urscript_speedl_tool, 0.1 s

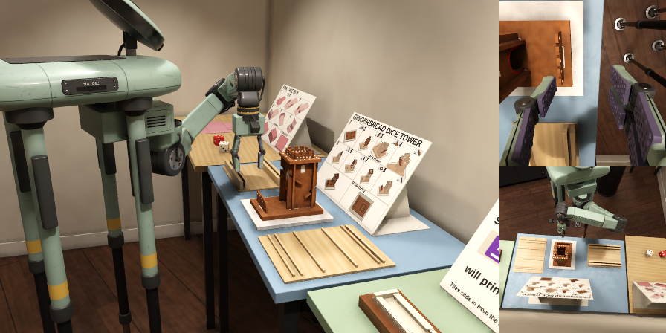R -1 386 1148, 1 100 -1, -97 1 -25, 60. Base. Camera 1418, 0 32 95, 100 -1 0

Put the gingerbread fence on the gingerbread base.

halt
